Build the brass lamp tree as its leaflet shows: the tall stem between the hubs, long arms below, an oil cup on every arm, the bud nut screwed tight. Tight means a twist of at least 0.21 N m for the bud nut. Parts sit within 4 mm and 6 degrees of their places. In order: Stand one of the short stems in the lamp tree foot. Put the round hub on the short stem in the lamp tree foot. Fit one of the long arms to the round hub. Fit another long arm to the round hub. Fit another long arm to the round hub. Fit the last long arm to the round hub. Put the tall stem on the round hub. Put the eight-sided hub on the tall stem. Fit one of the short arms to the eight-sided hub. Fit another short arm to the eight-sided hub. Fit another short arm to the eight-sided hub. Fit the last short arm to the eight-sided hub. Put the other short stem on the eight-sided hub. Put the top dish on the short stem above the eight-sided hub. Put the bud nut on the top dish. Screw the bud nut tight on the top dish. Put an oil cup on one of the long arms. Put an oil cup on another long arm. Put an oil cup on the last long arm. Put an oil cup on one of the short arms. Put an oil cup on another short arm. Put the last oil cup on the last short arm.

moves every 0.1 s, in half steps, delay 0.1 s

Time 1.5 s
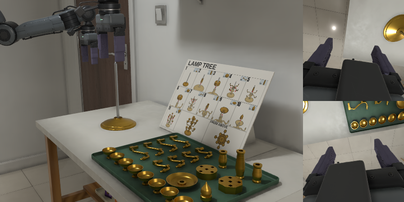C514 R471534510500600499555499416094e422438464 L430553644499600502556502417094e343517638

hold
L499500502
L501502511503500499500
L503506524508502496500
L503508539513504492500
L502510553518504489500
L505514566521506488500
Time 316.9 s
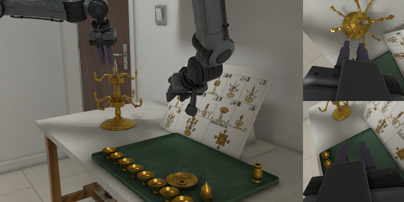C514 R522563502476555580597509523032e520464399 L457544580506594533598502479021e361486564

R557522453490530497503 L479494502508528496500
R557522453490530499500 L478496504508528496500
R557520453492528500500 L479496508508528494500
R557520453490528497500 L479494508511528493500
R557520453490530497500 L477496506510528495500
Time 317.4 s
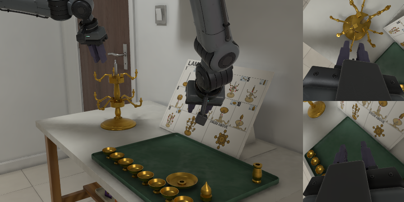C514 R537569489497562578600509497035e516462394 L452543581518591537590500455021e351480569

R559520453492530500500 L478496510508528494500
R559520451490530499504 L477496506506528494500
R557520451490530499500 L477494507509528492500e470448537
R555520452490528497506 L479494508509528492500
R555522450490528497500 L479496508508528494500
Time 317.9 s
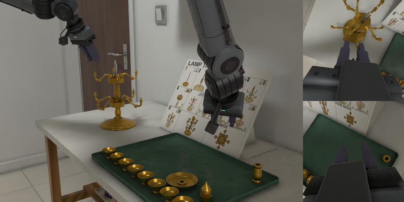C514 R553574475519569570595506468035e512463392 L445541582534586537574500433021e342466580

R555522450490530499507 L477498506508528494504
R554524456492528500500 L477496512507528492500
R551526464492524498500 L478496516507528492510
R540538479494518498500 L478500518505528491500
R531550495496512499500 L478502516504528489507
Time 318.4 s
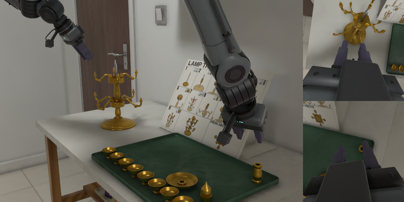C514 R569582461538574556582501443042e508468395 L439540586551580531551501414031e333449587

R520554510496506499500 L479502521504528489500
R512554514 L479502521503528490506
R509548511 L480502519501528490500
R502540507 L480502519502528488506
R499534502 L480500519504528489500
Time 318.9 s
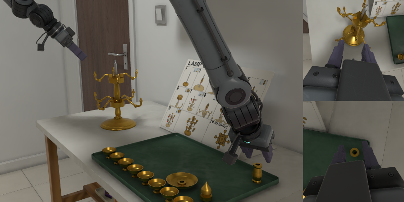C514 R574596463540575553580499440042e509479409 L433541591566573517526500403050e331438591

R500530500 L478500518504528489506
R500524500 L478502518501526490500
R501518498 L478502516501524490504
R500510500 L483500514502520492500
R501504498 L489502509502516494500
